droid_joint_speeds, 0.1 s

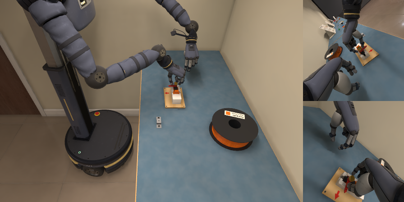R joints 30 14 -50 84 8 -64 40, 565 -38 84, 0 0 -100, 98 17 0, 14, tips 15 26 124, 15 67 126, 6 44 74, -10 40 66, -21 39 59. L joints 75 17 -117 44 -32 45 94, 619 93 102, 0 0 -100, -11 99 0, 26, tips 15 -27 125, 24 -67 126, 7 -68 125, -10 -40 66, -22 -39 59. Torso joints 829. Base. Camera 533 -863 729, -9 72 -69, 99 13 1

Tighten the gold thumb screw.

[0.01, 0.00, 0.00, 0.02, 0.01, -0.02, 0.00, 0.85, 0.000, 0.000, 0.000, 0.000, 0.000, 0.000, 0.000, 0.000, 0.000, 0.000, 0.000, 0.000, 0.000, 0.000, 0.000, 0.00, 0.00, 0.00, 0.00, 0.00, 0.00, 0.00, 0.73, 0.000, 0.000, 0.000, 0.000, 0.000, 0.000, 0.000, 0.000, 0.000, 0.000, 0.000, 0.000, 0.000, 0.000, 0.000, 0.000, 0.000, 0.000, 0.00]
